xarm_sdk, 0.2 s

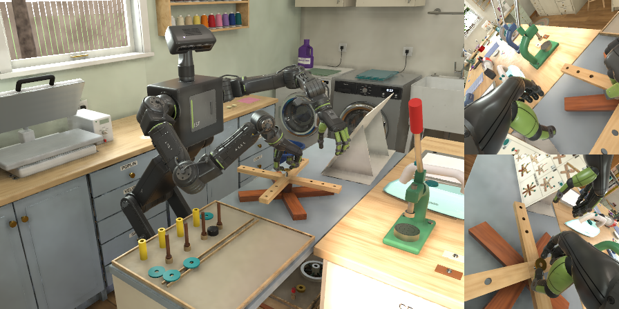R 507 -48 96, 0 0 -100, 57 82 0, 12, tips 17 26 107, 18 62 108, 7 45 64, -10 42 57, -22 41 52. L 601 92 154, 0 0 -100, -94 35 0, 65, tips 15 -7 125, 21 -86 125, 4 -86 126, -12 -87 122, -27 -89 109. Base. Camera 1088 -1209 663, -54 76 -36, 82 57 -2
right.set_servo_cartesian([507.1, -47.5, 95.8, -179.9, 0.0, 145.0])
right.set_gripper_position(109)
right.move_thumb(17.5, 25.8, 106.8)
right.move_index(18.3, 61.5, 108.4)
right.move_middle(6.5, 44.7, 64.1)
right.move_ring(-10.4, 42.0, 57.3)
right.move_little(-21.8, 41.0, 51.9)
left.set_servo_cartesian([600.6, 92.5, 154.3, -180.0, 0.1, -110.3])
left.set_gripper_position(572)
left.move_thumb(15.2, -6.7, 124.6)
left.move_index(21.2, -86.4, 125.5)
left.move_middle(4.1, -86.2, 125.5)
left.move_ring(-12.4, -86.6, 121.6)
left.move_little(-27.4, -89.1, 109.2)
base.move(0.0, 0.0, 0.0)

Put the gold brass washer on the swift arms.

right.set_servo_cartesian([507.2, -47.9, 94.7, -180.0, 0.0, 145.0])
right.set_gripper_position(0)
right.move_thumb(17.2, 27.9, 105.0)
right.move_index(19.1, 56.1, 105.9)
right.move_middle(6.5, 44.7, 64.0)
right.move_ring(-10.6, 42.2, 57.0)
right.move_little(-21.2, 40.1, 52.5)
left.set_servo_cartesian([600.6, 92.4, 154.4, -180.0, 0.1, -110.3])
left.set_gripper_position(575)
left.move_thumb(15.3, -6.2, 124.7)
left.move_index(21.2, -86.9, 125.6)
left.move_middle(4.2, -86.8, 124.9)
left.move_ring(-12.4, -86.8, 121.6)
left.move_little(-28.0, -89.6, 108.9)
